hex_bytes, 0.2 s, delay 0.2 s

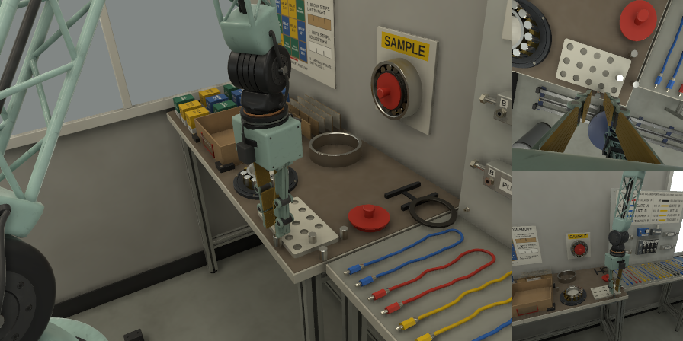R -20 580 786, 0 100 1, 56 1 -83, 33. Camera 646, -5 50 87, 99 11 0

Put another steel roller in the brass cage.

801801800800800801D0A
